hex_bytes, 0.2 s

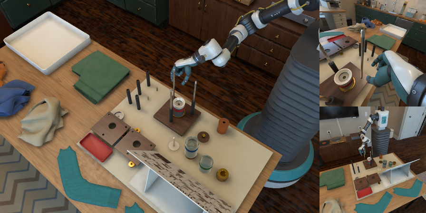R 57 1038 857, -23 88 -41, -93 -8 36, 21, tips 15 21 124, 15 72 126, 6 43 74, -10 40 66, -21 39 60. Base. Camera 1199, -3 83 56, 100 3 0

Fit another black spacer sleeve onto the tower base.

7A4A337F07A77D88F5C2480080080080080D800800800800800800800800800800800800800
